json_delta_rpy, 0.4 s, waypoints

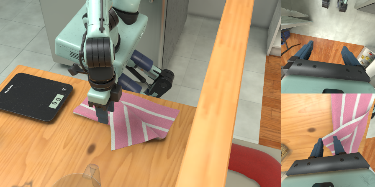R 104 -573 850, 0 3 -100, -1 100 3, 35. L 362 -32 979, 0 0 -100, 0 100 0, 94. Camera 374 -1123 1555, -21 67 -72, 95 31 1

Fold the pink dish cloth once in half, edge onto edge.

{"right": {"position": {"x": 40.9, "y": -65.7, "z": -16.7}, "rotation": {"roll": 0.6, "pitch": 0.3, "yaw": -15.6}}, "left": {"position": {"x": 0.1, "y": 0.0, "z": -0.1}, "rotation": {"roll": 0.0, "pitch": 0.1, "yaw": 0.0}}}
